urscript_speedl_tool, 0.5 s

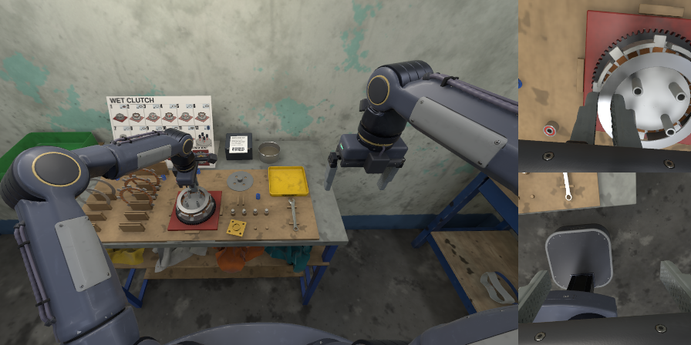R 212 386 339, 0 100 0, 100 0 1, 110. L -230 630 541, 0 99 13, 1 13 -99, 13. Base. Camera 723, 0 72 70, 100 0 0

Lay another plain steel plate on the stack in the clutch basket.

speedl(in_tool([0.000, 0.000, 0.000, 0.00, 0.00, 0.00]), a=5) # right
rq_move(0) # right
speedl(in_tool([0.000, 0.003, 0.028, -0.04, 0.00, 0.00]), a=5) # left
rq_move(192) # left
set_base([0.000, 0.000, 0.000])
